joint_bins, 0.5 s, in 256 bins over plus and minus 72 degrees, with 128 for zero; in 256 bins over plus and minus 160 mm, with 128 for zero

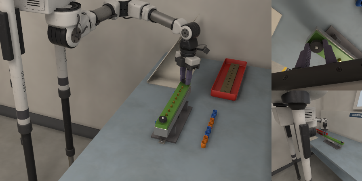R joints -80 96 96 104 86 83 106, 679 239 118, 0 1 -100, 77 -64 0, 29. Torso joints 687. Base. Camera 921 -1127 797, -29 83 -47, 94 34 3

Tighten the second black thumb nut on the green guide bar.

128 127 127 128 128 129 194 1 128 128 128 128
